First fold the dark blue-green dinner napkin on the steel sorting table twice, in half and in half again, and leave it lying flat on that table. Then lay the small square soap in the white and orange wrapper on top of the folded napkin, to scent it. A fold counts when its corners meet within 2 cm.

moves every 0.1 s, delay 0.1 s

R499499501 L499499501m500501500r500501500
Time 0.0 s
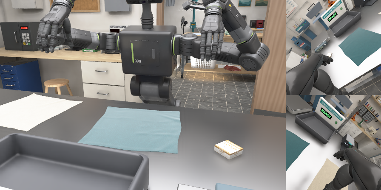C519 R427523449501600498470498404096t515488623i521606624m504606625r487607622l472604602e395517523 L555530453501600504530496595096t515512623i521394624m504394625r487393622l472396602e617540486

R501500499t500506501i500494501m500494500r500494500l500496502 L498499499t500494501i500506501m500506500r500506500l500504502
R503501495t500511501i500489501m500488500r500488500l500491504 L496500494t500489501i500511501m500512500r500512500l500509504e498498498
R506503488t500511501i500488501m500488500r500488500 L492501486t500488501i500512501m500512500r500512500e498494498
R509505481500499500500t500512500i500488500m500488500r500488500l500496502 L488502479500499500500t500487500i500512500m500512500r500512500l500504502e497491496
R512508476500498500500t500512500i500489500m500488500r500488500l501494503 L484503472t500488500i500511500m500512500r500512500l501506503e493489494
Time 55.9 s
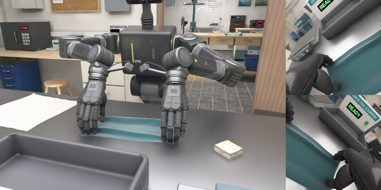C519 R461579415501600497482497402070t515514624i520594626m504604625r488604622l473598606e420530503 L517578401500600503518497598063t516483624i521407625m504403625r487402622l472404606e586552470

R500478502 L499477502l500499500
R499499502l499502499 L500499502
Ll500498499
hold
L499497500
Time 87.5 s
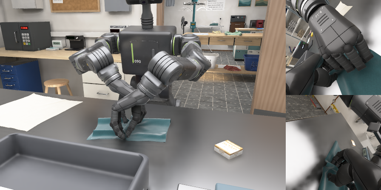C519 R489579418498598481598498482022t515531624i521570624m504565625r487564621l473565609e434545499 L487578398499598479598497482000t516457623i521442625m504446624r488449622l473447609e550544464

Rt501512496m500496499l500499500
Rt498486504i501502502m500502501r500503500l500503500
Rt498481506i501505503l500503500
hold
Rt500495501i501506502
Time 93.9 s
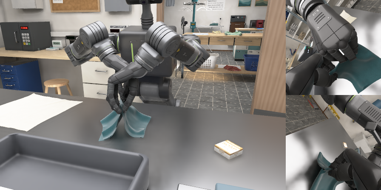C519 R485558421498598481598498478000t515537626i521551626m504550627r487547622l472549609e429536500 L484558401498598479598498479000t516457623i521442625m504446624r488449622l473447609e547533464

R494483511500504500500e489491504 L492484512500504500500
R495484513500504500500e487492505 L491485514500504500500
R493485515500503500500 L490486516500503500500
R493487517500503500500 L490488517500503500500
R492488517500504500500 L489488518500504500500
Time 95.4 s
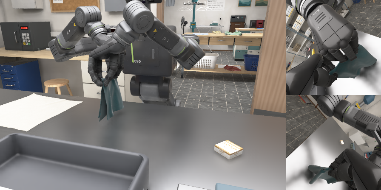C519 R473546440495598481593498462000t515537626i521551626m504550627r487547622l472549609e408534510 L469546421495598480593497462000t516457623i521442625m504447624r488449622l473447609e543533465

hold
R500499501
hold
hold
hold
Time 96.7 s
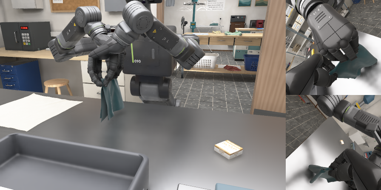C519 R473546440494598482593498462000t515537626i521551626m504550627r487547622l472549609e408534509 L470546420495598480593497462000t516457623i521442625m504447624r488449622l473447609e543533465

R504500500500500503500 L504500501500500503500e508502498
R507501500501500505500 L508501500501500505500
R511503500502500507500 L511502500502500507500
R514504499502500509500 L514504499502500509500
R516505498502500510500 L515504499502500511500
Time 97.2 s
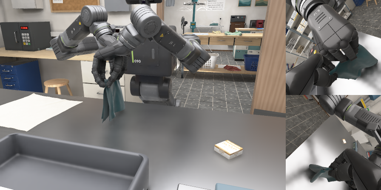C519 R477548440485597484592508462000t515537626i521551626m504550627r487547622l472549609e414531506 L473547420485597482592507462000t516457623i521442625m504447624r488449622l473447609e551538464

R517506499502500511500 L517506499502500511500
R517508499502500511500 L517507499502500510500
R516508498501500510500 L517509499502500509500
R515509498501500509500 L516509499502500509500
R514509499501501508500 L515510499502500509500
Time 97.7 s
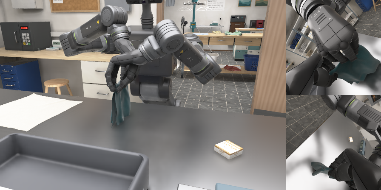C519 R485552438467593487589526463000t515537626i521551626m504550627r487547622l472549609e426526501 L482552419468593485590525463000t516457623i521442625m504446624r488449622l473447609e562550465

R515510499501500507500 L514511499502500508500
R514511499501500507500 L514512498501500507500
R514512500501500507500e521495495 L514512498501500507500
R514511500501500506500e520491496 L513512500501500506500
R514511500501500506500e519489497 L513511500501500506500
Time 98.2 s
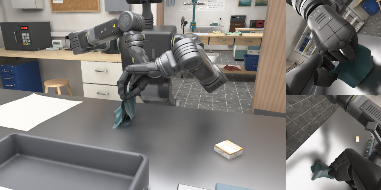C519 R492558438456589489585538463000t515537626i521551626m504550627r487547622l472549609e434525499 L489557418456589487586537464000t516457623i521442625m504446624r488449622l473447609e568557467

R513512500501500505500e520490497 L513512499502500505500
R512511499501500505500e520491498 L513511498501500505500
R511511499501500505500e520496498 L513511499501500505500
R512513499501500505500e521503497 L513514500501500505500
R512512499500500504500e521505497 L512512499501501504500
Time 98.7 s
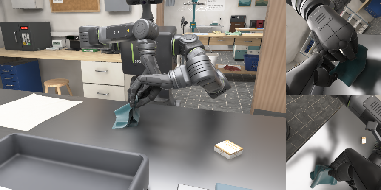C519 R499564437447584491581547464000t515537626i521551626m504551627r487547622l472549609e444520498 L496564417448585489582546465000t516457623i521442625m504446624r488449622l473447609e573565470

R512511499500500504500 L512511499501500504500
R513511500500500503500 L512510500500500503500
R513512500500500503500 L513512500500500502500
R513510499500500502500 L513510499501500502500
R513510499500500502500 L513510499501500502500
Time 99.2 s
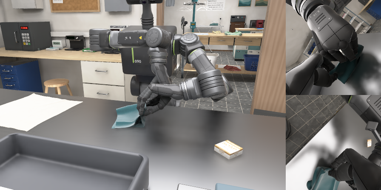C519 R506571435442581492577552464000t515537626i521551626m504550627r487547622l472549609e455523497 L503570416443581490579551465000t516457623i521442625m504446624r488449622l473447609e577569473

R513509500 L513509500500500502500
R512508500500499501500 L512507500
R510506500500499501500 L510506501500500501500
R508504501500500501500 L507505501
R505502501 L505503501
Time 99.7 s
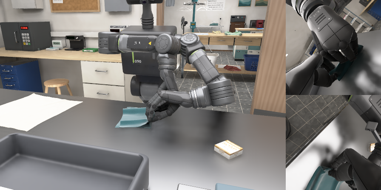C519 R513576435440579492576554465000t515537626i521551626m504550627r487547622l472549609e465526497 L509576415440580491577554466000t516457623i521442625m504446624r488449622l473447609e580572475

R503501501 L503501501
L501500501
L500499501
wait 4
L498498502
hold
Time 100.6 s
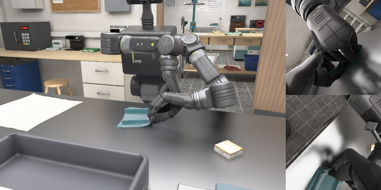C519 R514576435440579492576554465000t515537626i521551626m504550627r487547622l472549609e466526498 L510576415440580491577554466000t516457623i521442625m504446624r488449622l473447609e581572476

hold
hold
R500498501500500499500
R500496501500500497500
R501495501499500495500
R502494501498500494500
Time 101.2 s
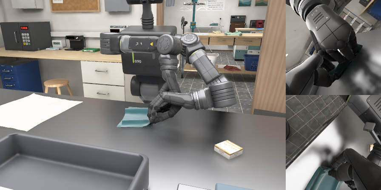C519 R514575434442581492578552465000t515537626i521551626m504550627r487547622l472549609e466526498 L510576415440580491577554466000t516457623i521442625m504446624r488449622l473447609e581572476

R502495501498500494500
R502496501499500494500
R502498500499500493500
R503498500499500493500
R502498501499500495500
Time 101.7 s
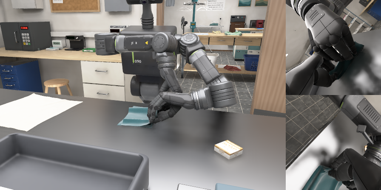C519 R516574434452587490584541464000t515537626i521551626m504550627r487547622l472549609e459527497 L510576415440580491577554466000t516457623i521442625m504446624r488449622l473447609e581572476

R502498502499500496500
R501499502
hold
hold
hold
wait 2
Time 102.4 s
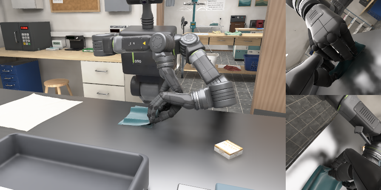C519 R517574434455589489585538464000t515537626i521551626m504551627r487547622l472549609e458528497 L510576415440580491577554466000t516457623i521442625m504446624r488449622l473447609e581572476

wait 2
Rt502523491i499490496m500493496r500502500l500502500 Lt500498499i500504499m500499500r500498500l500499500
Rt501510496i500500499m500503498r500507500l499507501 Lt499505501i500498500m500494501r499492500l499492501
Rt501495498i500512501m500513500r499517500l499517501 Lt499514502i500492500m500489501r500487500l499489501
Rt500489499i500515500m500515499r500514500l500517500 Lt499516501i500490500m500488500r500486500l499489500
Rt500487500i500516499m500512499r501508499l501512499 Li500493500m500492500l500490499
Rt500492500i500509499r501507500l501506499 Ll501494499
Ri500503500r500505500
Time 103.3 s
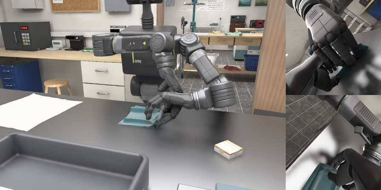C519 R517574434455589489585538464022t515528624i521564626m504565626r487563621l472567610e458528497 L510576415440580491577554466024t515472624i521433625m504434625r488434622l471434609e581572476

hold
R499497501 L501497501
R500495501499500498500 L503495501
R502492502499500496500 L506491501499500498500
R504488502499500494500 L509488501499500496500
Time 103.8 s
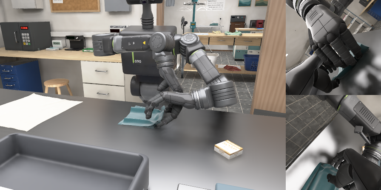C519 R517573434457590489586536463027t515526624i521567626m504567625r487568621l473570609e457527497 L511575415440580491577554466026t515474624i521433625m504433625r488432622l472431609e582572475

R505485502498500493500e494491501 L511484500499500495500
R505484503498500492500e492488501 L512481500499500495500
R504482504498500492500e490491501 L511479502499500495500
R503482505499500491500e489494501 L510479502499500495500
R502481503499500491500e488490502 L508479502499500495500
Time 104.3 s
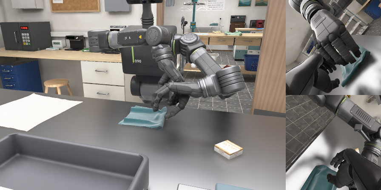C519 R520567435468594486589526463027t515526624i521567626m504567625r487568621l473570609e453524497 L516568415447584489581547465026t515474624i521433625m504433625r488432622l472431609e584567474

R501482503498500492500e489489502 L507479502499500495500e506484495
R500486503498500494500 L506484503499500495500
R500488503499500495500 L504486502
R499493503500500497500 L502492502500500498500
hold
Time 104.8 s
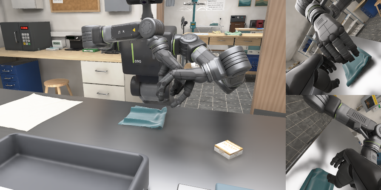C519 R521559435480597484592513462027t515526624i521567626m504567625r487568621l473570609e447520498 L520559415454588488584540464026t515474624i521433625m504433625r488432622l472431609e587560472

hold
hold
Lt504498501i500495501m500499500
Lt528485498i501478501m500487504r500494501l500499501
Lt547466485i503450491m500460503r498473502l497490500
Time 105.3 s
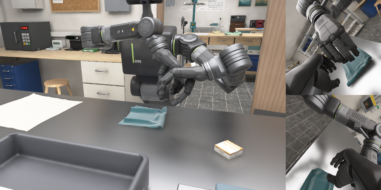C519 R521559436481597484592512462027t515526624i521567626m504567625r487568621l473570609e446520498 L521559415454588488585539464029t525470625i521424627m504429627r487431622l472430609e587559472

Lt545450468i504441479m500433489r496446493l492474495
Lt518444458i504454475m500439479r496437478l490459485
Lt493455464i503475481m500459476l492462480
Lt484462470i501489490
R497506498r499509504l498507501 Lt490477480i499499500m500495495l499493493
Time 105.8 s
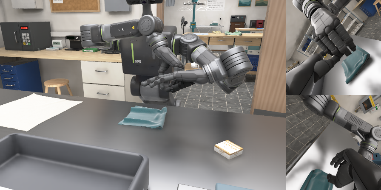C519 R521556436481597482592511462027t515526624i521567626m504567625r489556616l474559607e446518498 L521562414455588487585538464045t569414589i527359599m504349605r483360603l461382590e587560472

Rr498514506l499510502 Lt489492494i493522518m500522515r500508507l500500499
Rr498516508l499513503 Lt486510502i491555529m500572518r502546519l501517511
Rr498518509l499515503 Lt477523502i493579521m501598483r505588499l510559510
Rr498515504l498516503 Lt467533493i497564507m502575453r506584460l516575481
Rr499507501l499516501 Lt469530487i500535498m501531456r505547451l512553460
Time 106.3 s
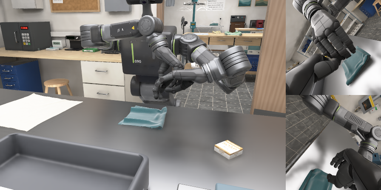C519 R521558436481597483592512462027t515526624i521567626m504567625r487573624l472571609e446519498 L520559415454588487584539463000t540433590i516436628m505451595r488449601l469444597e587560472

Rr501497498l499504500 Lt482522493i500510498r502511470l509518464
Rr501493498l500496500 Lt493509497i500502499
Rr501494498l501493500 Lt498502498i500503499m501500498r500500494l501500495
Ri500502500m500499500 Lt498502499i501504499l500500498
Rt500492502i499511502m500493496r500494497l501497499 Lt499501499m500500499
